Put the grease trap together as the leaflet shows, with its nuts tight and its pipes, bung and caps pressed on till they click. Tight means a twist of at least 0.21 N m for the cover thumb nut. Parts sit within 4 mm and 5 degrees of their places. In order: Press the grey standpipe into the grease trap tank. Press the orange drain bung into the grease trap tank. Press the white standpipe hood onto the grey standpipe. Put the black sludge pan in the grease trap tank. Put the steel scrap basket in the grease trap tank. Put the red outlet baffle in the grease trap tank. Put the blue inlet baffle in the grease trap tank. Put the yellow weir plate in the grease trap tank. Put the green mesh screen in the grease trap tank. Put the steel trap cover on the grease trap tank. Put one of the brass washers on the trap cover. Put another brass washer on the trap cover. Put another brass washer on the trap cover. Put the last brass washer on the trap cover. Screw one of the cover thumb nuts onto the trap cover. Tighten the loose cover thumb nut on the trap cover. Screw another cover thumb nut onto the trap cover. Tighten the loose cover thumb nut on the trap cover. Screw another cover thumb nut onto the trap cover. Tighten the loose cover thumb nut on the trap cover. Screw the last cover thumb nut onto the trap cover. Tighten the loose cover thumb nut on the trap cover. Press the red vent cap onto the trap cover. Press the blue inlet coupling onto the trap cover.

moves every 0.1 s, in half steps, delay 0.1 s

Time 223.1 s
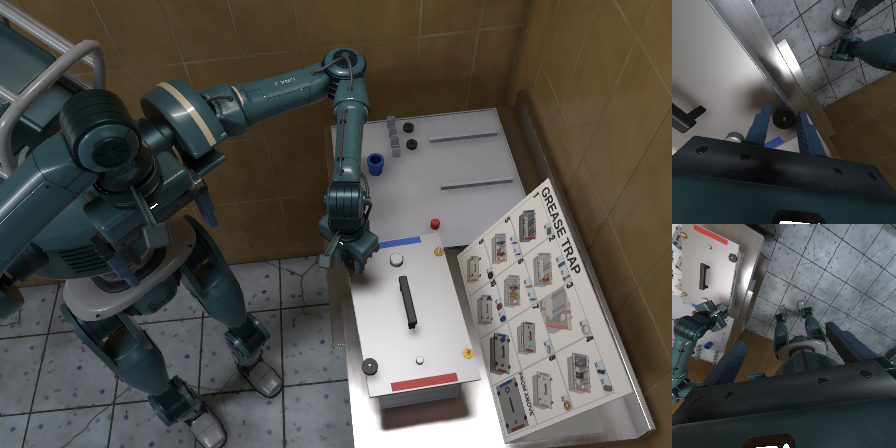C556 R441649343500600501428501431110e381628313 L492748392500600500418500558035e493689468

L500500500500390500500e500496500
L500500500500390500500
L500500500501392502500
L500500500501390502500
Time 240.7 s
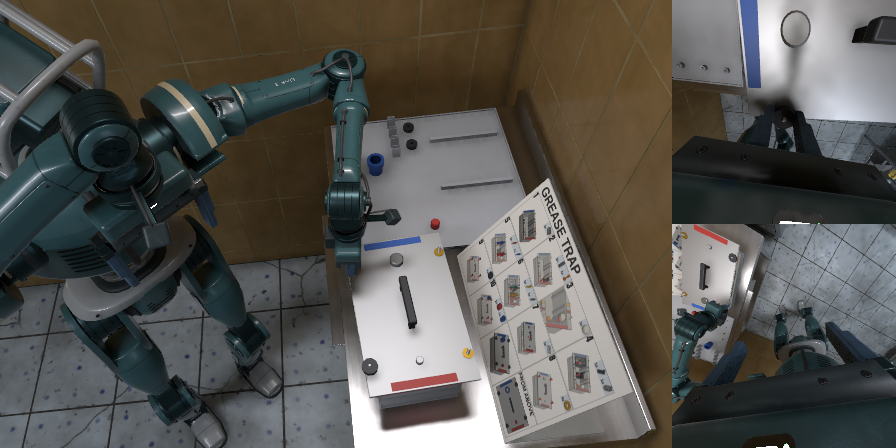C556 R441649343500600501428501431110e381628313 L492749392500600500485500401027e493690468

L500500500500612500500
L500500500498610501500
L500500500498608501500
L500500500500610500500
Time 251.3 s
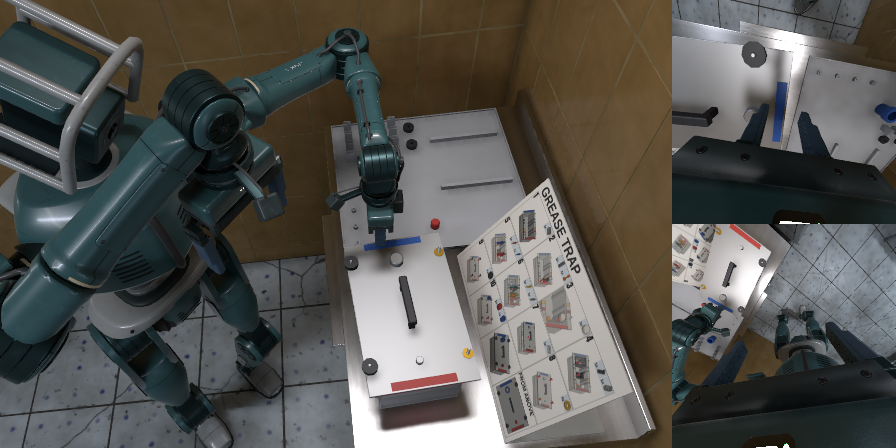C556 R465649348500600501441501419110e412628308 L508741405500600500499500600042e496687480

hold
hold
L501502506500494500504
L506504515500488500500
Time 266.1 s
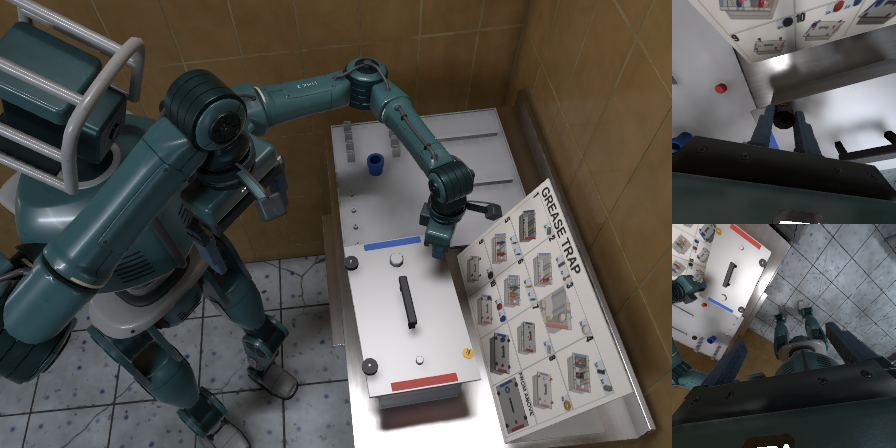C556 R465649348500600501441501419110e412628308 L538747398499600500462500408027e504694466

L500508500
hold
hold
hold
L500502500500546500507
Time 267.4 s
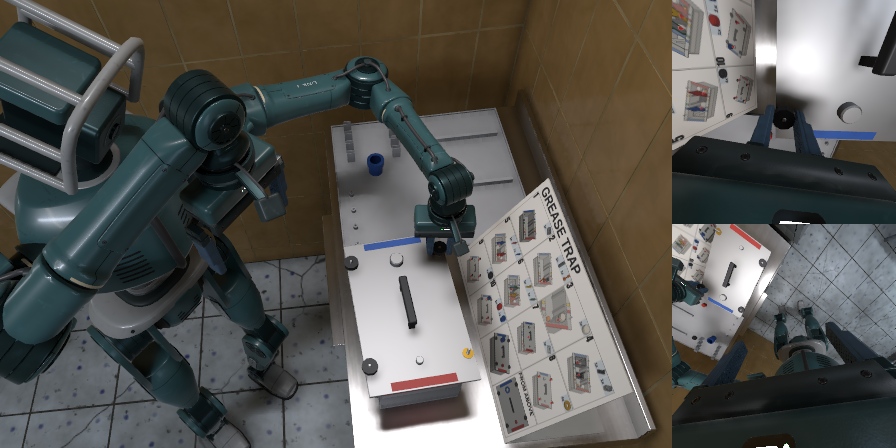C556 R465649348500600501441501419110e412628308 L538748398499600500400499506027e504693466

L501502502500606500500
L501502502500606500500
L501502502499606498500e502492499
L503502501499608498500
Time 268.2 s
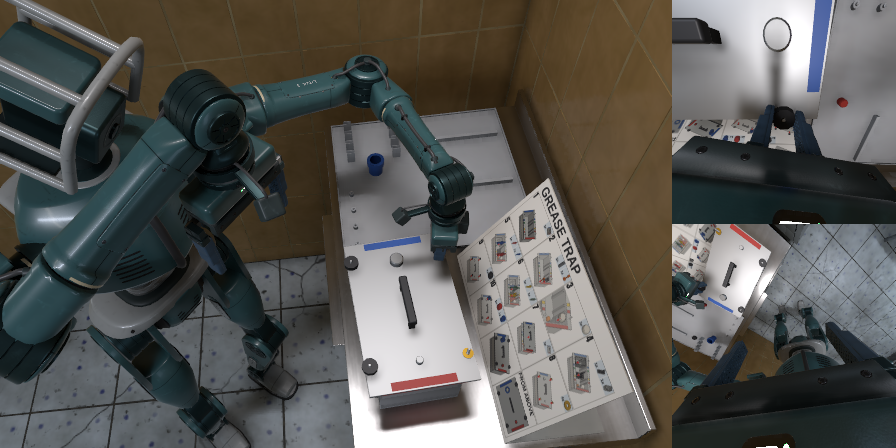C556 R465649348500600501441501419110e412628308 L537748398499600500521500598027e504692466

L503502501497592499515
L502502499500514500508e502492499
L502502499500434500500
L501500497500396500500
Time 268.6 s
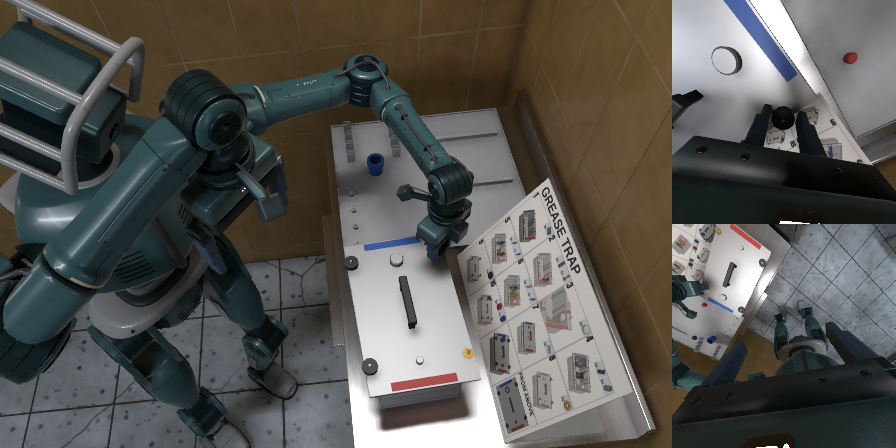C556 R465649348500600501441501419110e412628308 L538749398499600500566500575039e504692466

L498500501500388500500
L500500500500390500500
L500500500502392499500
L500500500503390501500
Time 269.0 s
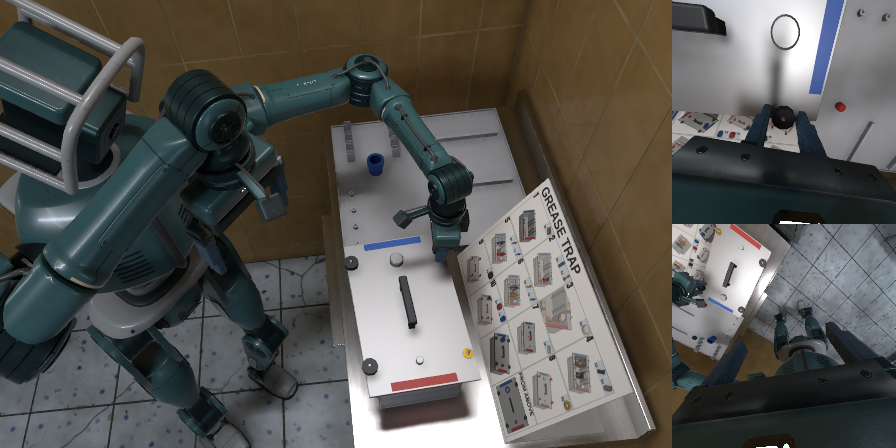C556 R465649348500600501441501419110e412628308 L538749398499600499492501600035e504692466

L500500500500390500500
L500500500500390500500e499496503
L500500500500390500500
L502498499502390499500
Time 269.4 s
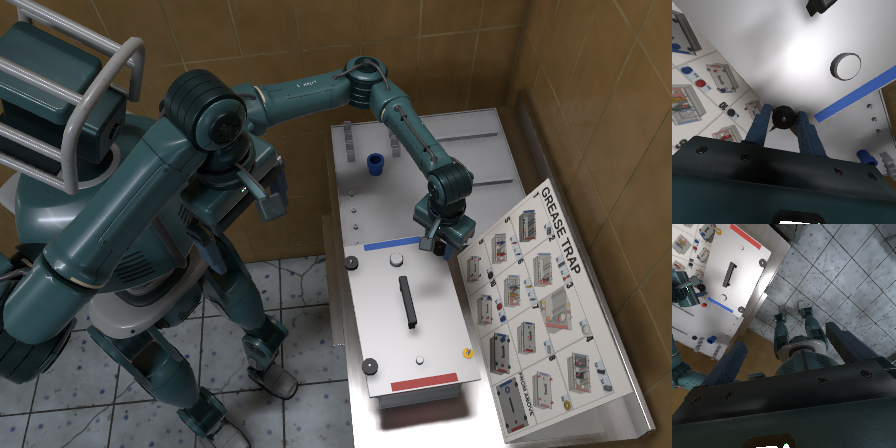C556 R465649348500600501441501419110e412628308 L538749398500600500421500561035e504693466

L500500500503390501500
L500500500501392502500
L500500500500392500500
L500500500500392500500
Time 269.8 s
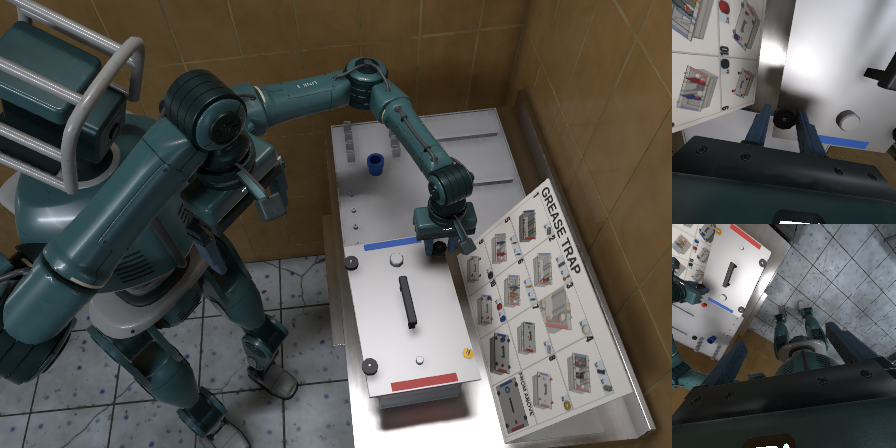C556 R465649348500600501441501419110e412628308 L538749398499600500402499482035e504694466

L500500500500390500500e499498503
L500502500503390501500
L500500500501390502500
L500500500500390500500
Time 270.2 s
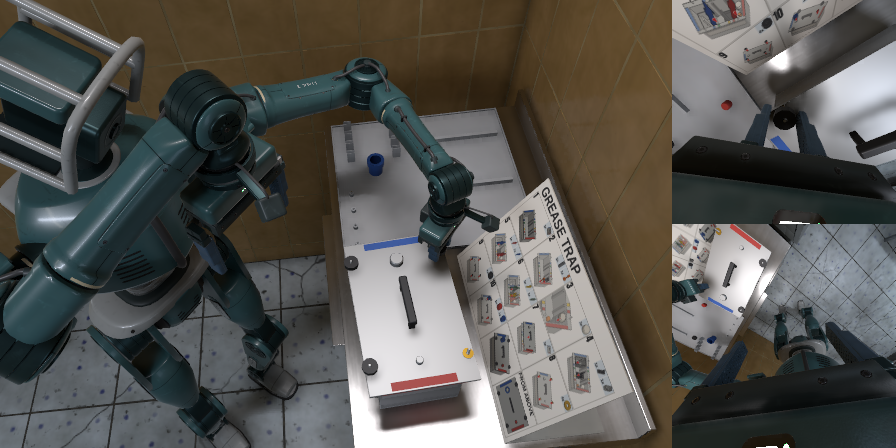C556 R465649348500600501441501419110e412628308 L538749398499600500447500415035e504694466

L500500500502392499500
L500500500502390499500e499498503
L500500500500390500500
L500500500500392500500
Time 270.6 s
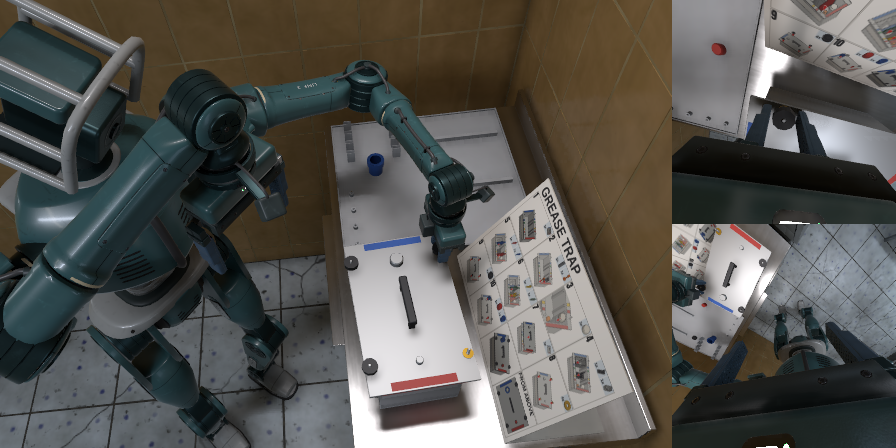C556 R465649348500600501441501419110e412628308 L538749398499600500528500404035e504695466

L500500500500406500489
L500498500500482500500
L500500500500566500500
L500500500500604500500
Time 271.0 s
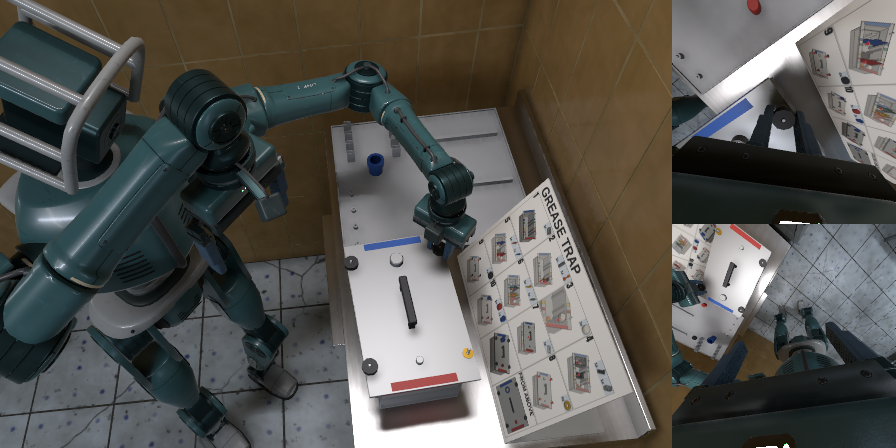C556 R465649348500600501441501419110e412628308 L538749398499600500573500432028e503695466

L500500500500610500500e502492499
L500502500498610501496
L500502500498612501500
L500500500500610500500
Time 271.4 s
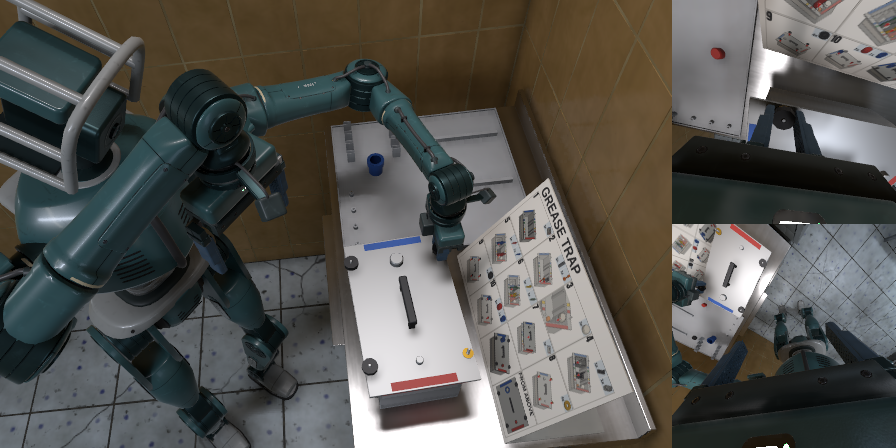C556 R465649348500600501441501419110e412628308 L538749398499600500501500400027e504694466

L500500500498610501500
L500500500498610501500
L501500502497610499500e501492502
L501500502497608499500
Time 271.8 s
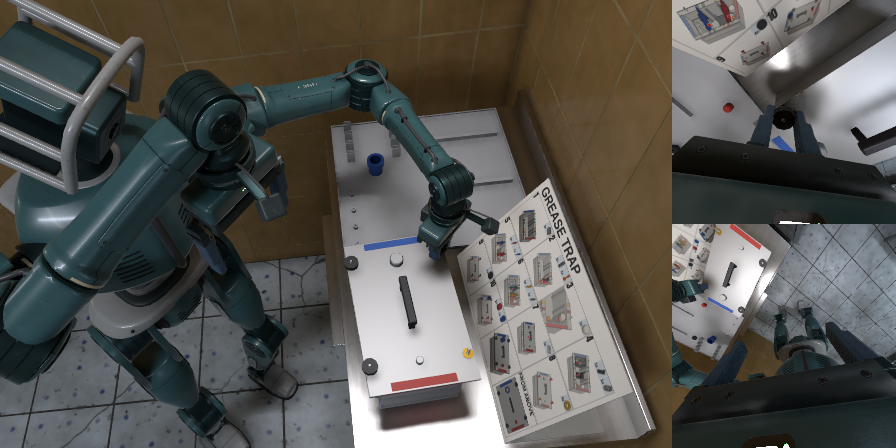C556 R465649348500600501441501419110e412628308 L538749398499600500426500432027e504695465

L501500502498610501500
L501500502500610500500
L501500502500610500500
L501500502500608500500e501490502
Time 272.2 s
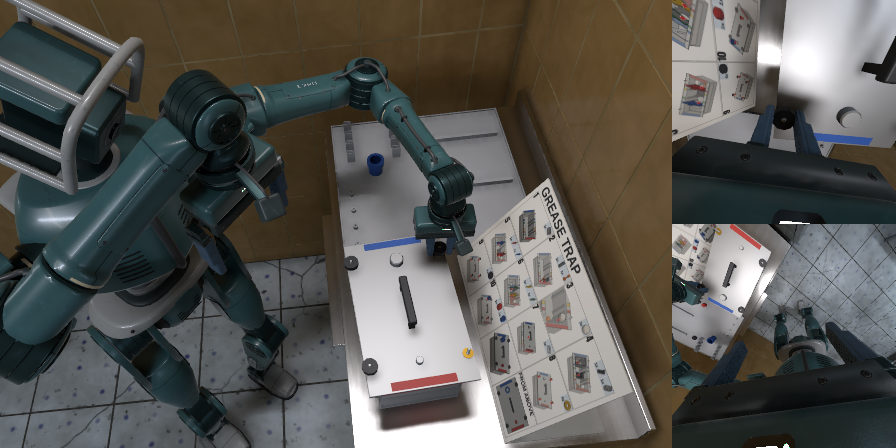C556 R465649348500600501441501419110e412628308 L538749398499600500400499509027e504694466

L501500502497608499500
L501500502498610501500
L503500501500610500500
L503500501499610498500
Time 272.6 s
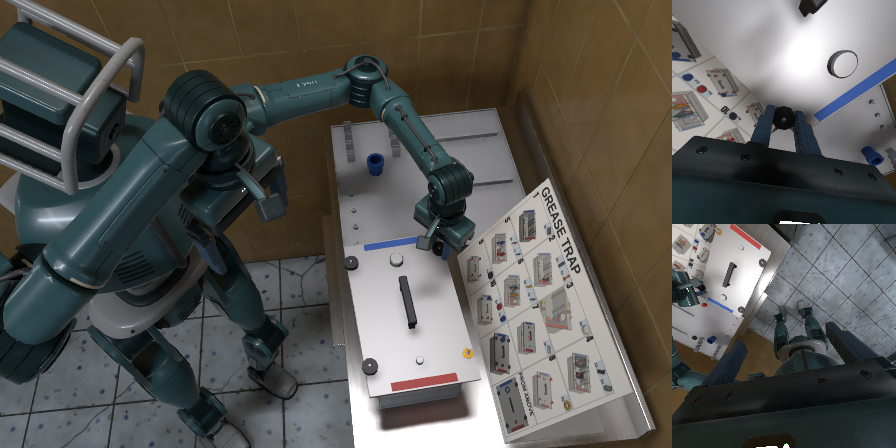C556 R465649348500600501441501419110e412628308 L538749398499600500440499580027e504692466

L503500501497610499500
L503500501497608499500
L503500501497610499500e502492499
L503500501497610499500
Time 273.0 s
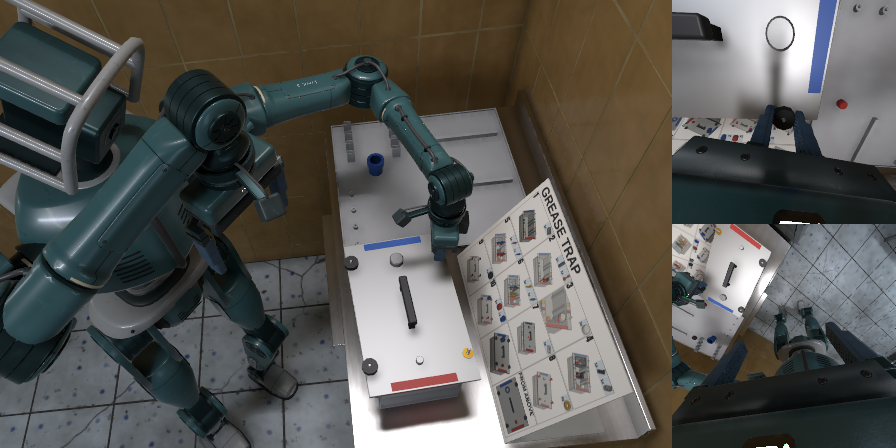C556 R465649348500600501441501419110e412628308 L538749398499600500518500598027e504693466

L503500501497602499500
L502500499500564500500
L502500499500522500500
hold
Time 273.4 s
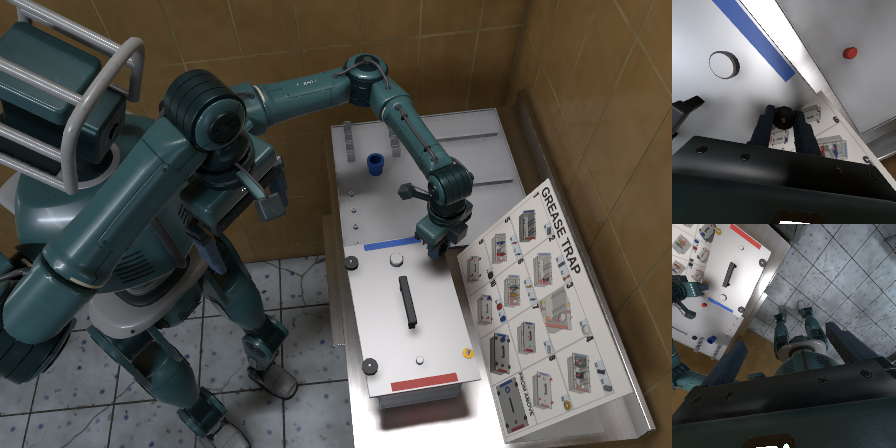C556 R465649348500600501441501419110e412628308 L538749398499600500577500564027e504692466

hold
L502500499500454500514
L502500499500406500508
L500500500500390500500
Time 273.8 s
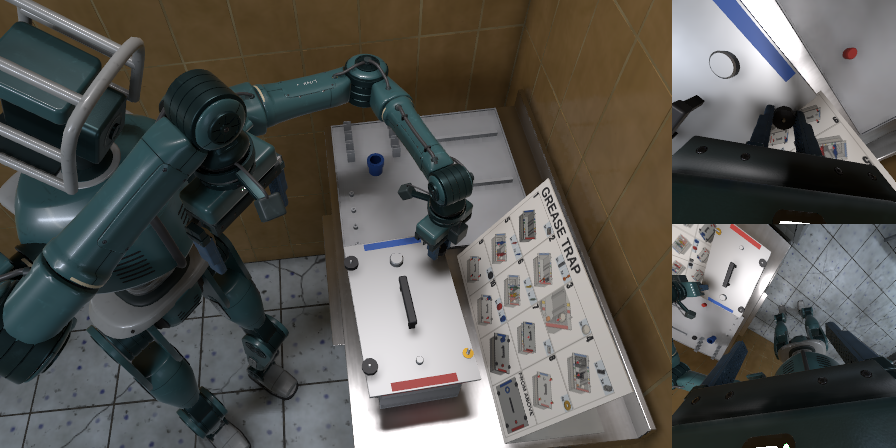C556 R465649348500600501441501419110e412628308 L538749398499600500568500573032e504692466

L500500500500392500500
L500500500502392499500e499496503
L500500500502390499500
L500500500500390500500
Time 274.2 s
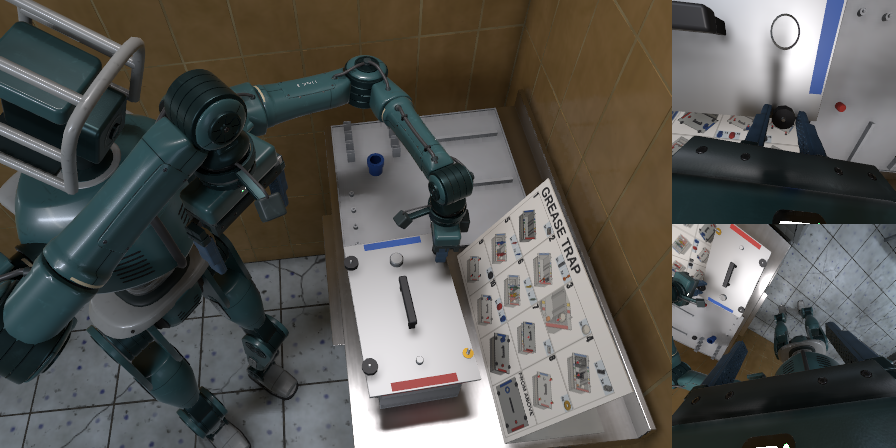C556 R465649348500600501441501419110e412628308 L538749398499600500492500600035e504692466

L500502500501392502500
L500500500501390502500
L499500498502390499500
L500500500502390499500e500500500
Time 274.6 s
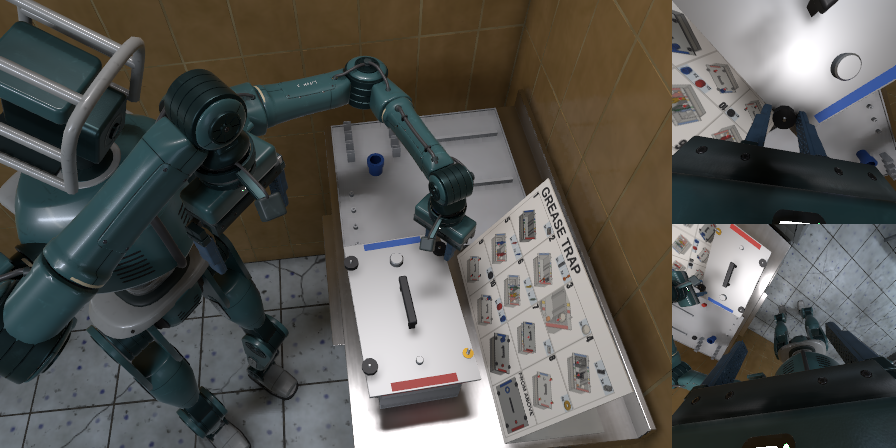C556 R465649348500600501441501419110e412628308 L538749398499600500421500561035e504693466

L500500500500390500500
L500500500500390500500
L500500500501390502500
L500500500501390502500e500500500
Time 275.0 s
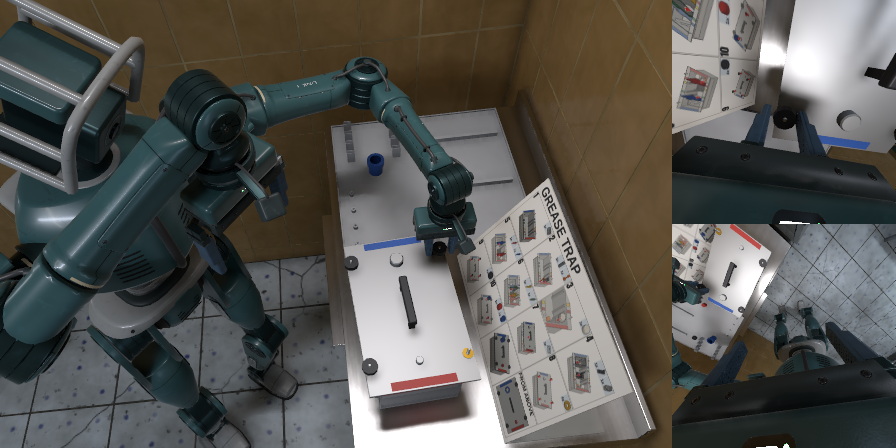C556 R465649348500600501441501419110e412628308 L538749398500600500402500482035e504694466

L500500500502390499500
L500498500502390499500
L500500500500392500500
L500500500500390500500
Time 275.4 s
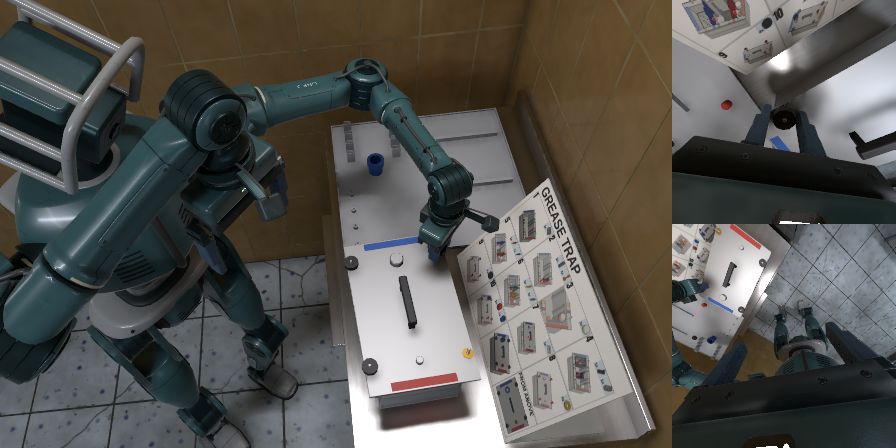C556 R465649348500600501441501419110e412628308 L538749398500600500447500415035e504694466

L500502500501390502500e500500500
L500500500500392500500
L500498500500392500500
L500500500502388499500
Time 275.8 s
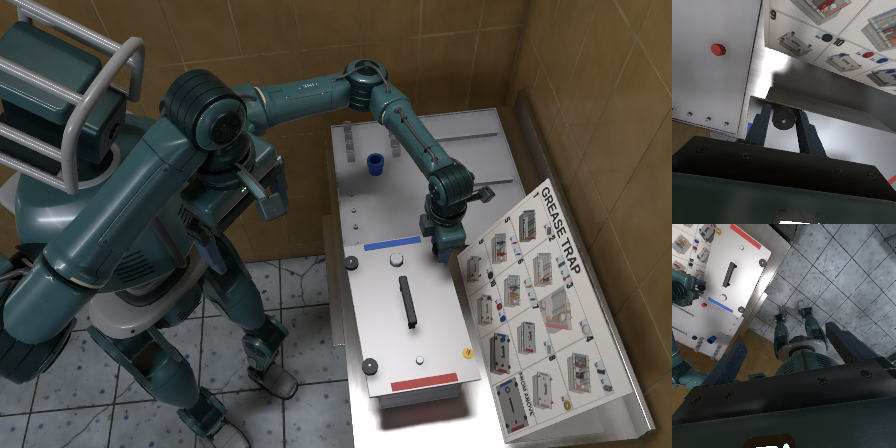C556 R465649348500600501441501419110e412628308 L538749398499600500527500404035e504695466

L500500500502406499489
L500502500500484500500
L500500500498566501500e501492502
L500500500498602501500
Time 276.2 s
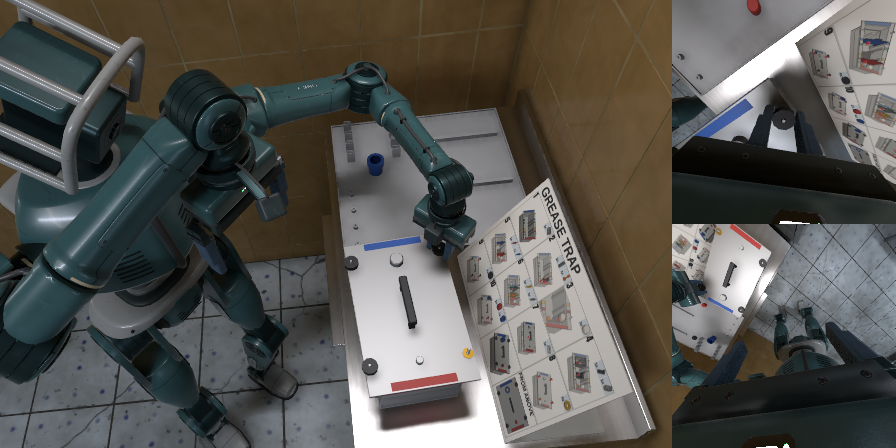C556 R465649348500600501441501419110e412628308 L538749398500600500573500431029e503696466

L500500500500610500500
L500500500500610500495
L500500500498610501500
L500500500498612501500
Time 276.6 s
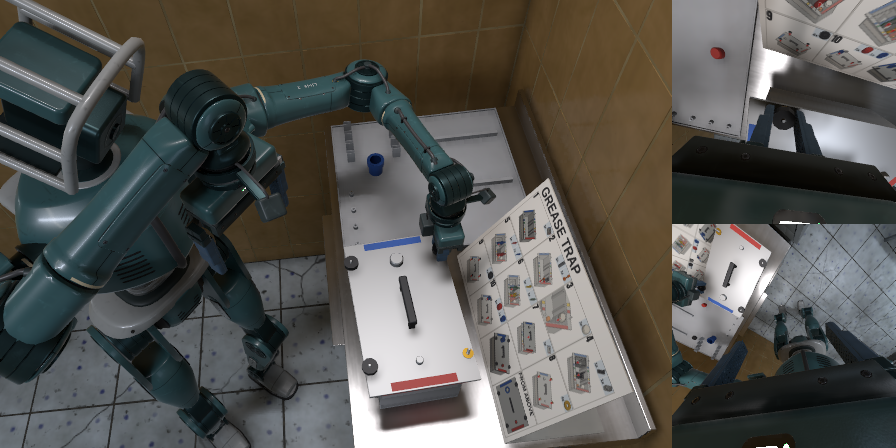C556 R465649348500600501441501419110e412628308 L538749398499600500502500400028e504695466

L500500500499610498500e501490502
L501500502499610498500
L501500502498608501500
L501500502498610501500
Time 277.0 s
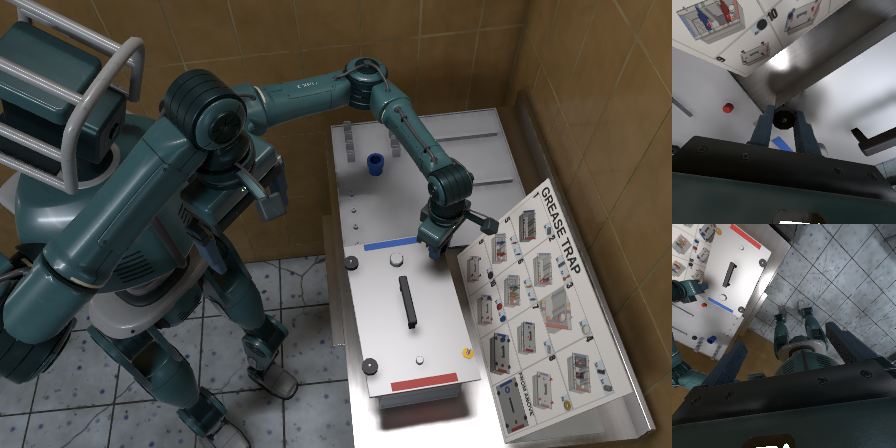C556 R465649348500600501441501419110e412628308 L538749398500600500427500432027e504694466

L501500502498610501500
L501500502500608500500
L501500502500610500500
L501500502498610501500e501490502
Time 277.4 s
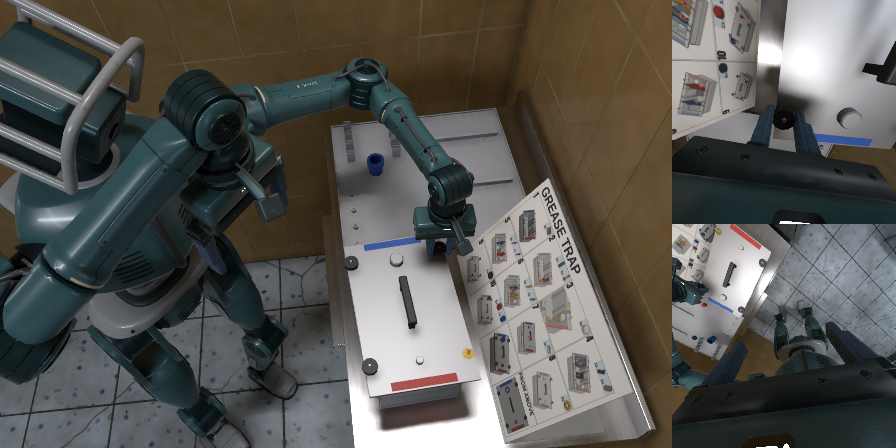C556 R465649348500600501441501419110e412628308 L538749398499600500400499508027e504694466

L501500502498610501500
L501500502499610498500
L503500501499610498500
L503500501497610499500
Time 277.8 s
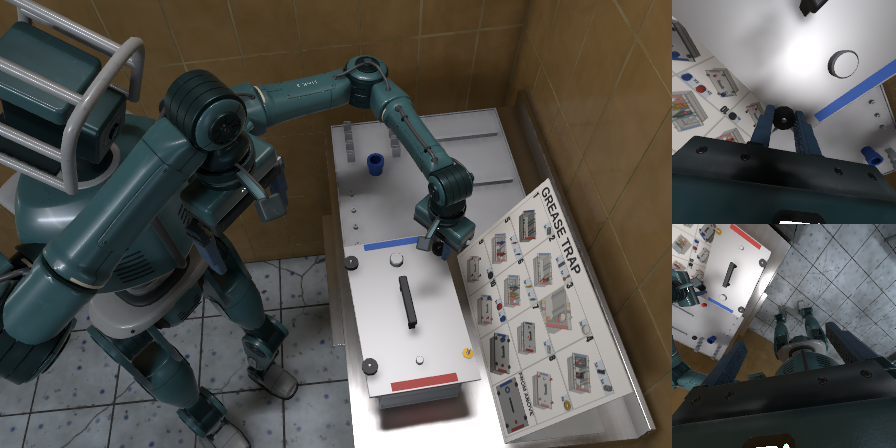C556 R465649348500600501441501419110e412628308 L538749398499600500432499573027e504693466

L503500501498610501500
L503500501498610501500
L503500501497608499500e501490502
L503500501497610499500
